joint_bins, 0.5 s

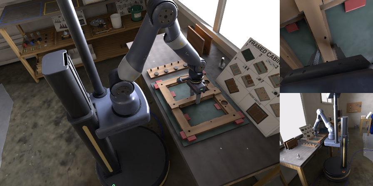R joints 7 39 106 -14 35 6, 434 -75 34, 0 -15 -99, 1 99 -15, 50. Torso joints 488. Base. Camera 5 -637 846, 14 66 -74, 94 -32 -10

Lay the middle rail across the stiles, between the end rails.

126 128 128 128 128 130 92 128 128 128 128
